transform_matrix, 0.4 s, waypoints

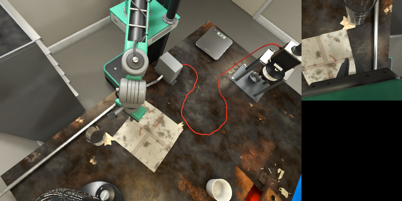R 514 445 903, 0 0 -100, 16 -99 0, 21. Camera 657 576 1579, -36 -17 -92, -70 69 15
matrix: 0.988 0.155 0.003 0.514 0.155 -0.988 -0.001 0.445 0.002 0.002 -1.000 0.903; gripper: 0.021

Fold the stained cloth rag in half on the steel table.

matrix: 0.988 0.155 0.002 0.514 0.155 -0.988 -0.001 0.443 0.002 0.002 -1.000 0.867
